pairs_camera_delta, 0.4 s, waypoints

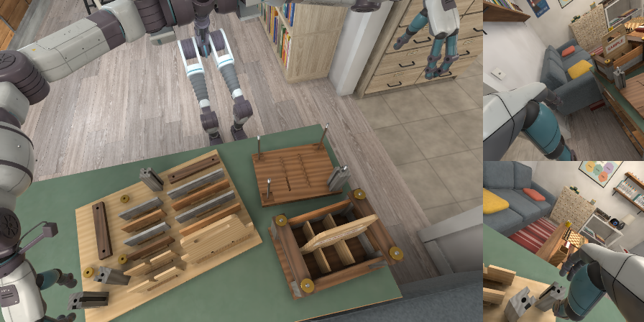R -426 340 565, 7 50 86, 17 85 -50, 53, tips 22 21 153, 34 95 155, 9 95 155. L 512 -304 684, 8 50 86, -34 -80 49, 119, tips 21 14 152, 30 -130 154, 6 -130 154. Camera 1523, -7 -50 -86

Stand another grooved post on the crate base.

R: position x=+3 y=+21 z=+36 rotation rx=+0.0 ry=+0.1 rz=+0.0 grip=-1 thumb thumb_x=+0 thumb_y=+1 thumb_z=+0 index index_x=+0 index_y=+0 index_z=+0 middle middle_x=+0 middle_y=-1 middle_z=+0 | L: position x=+0 y=+0 z=+0
